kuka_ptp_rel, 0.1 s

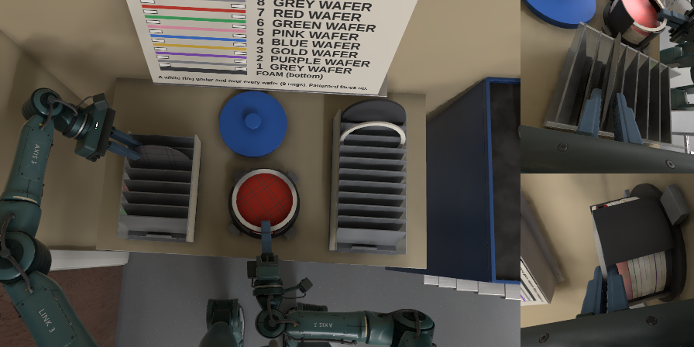R joints 22 17 -89 111 -59 -86 -6, 372 22 916, 98 10 -14, -14 -2 -99, 4. L joints 79 46 -94 43 -42 95 -89, 521 323 965, -22 -71 -67, -95 1 30, 16. Torso joints 447. Base. Camera 309 29 1957, 17 1 -98, 6 -100 0

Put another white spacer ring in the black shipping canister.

R: GRIP(15.7)
L: GRIP(0.0)
